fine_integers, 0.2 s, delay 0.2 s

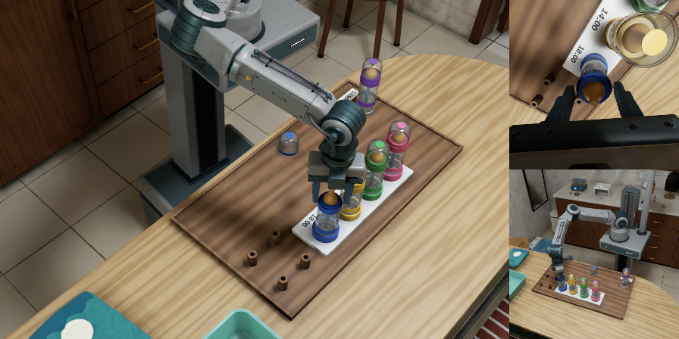R 627 -198 156, 0 0 -100, 68 73 0, 55. Base. Camera 1181 -906 1260, -49 43 -76, 65 76 1
62703,-19819,15642,-11516,-29213,42,5492,0,0,0

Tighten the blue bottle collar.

62754,-19867,15635,-9679,-29878,43,3292,4,-3,1
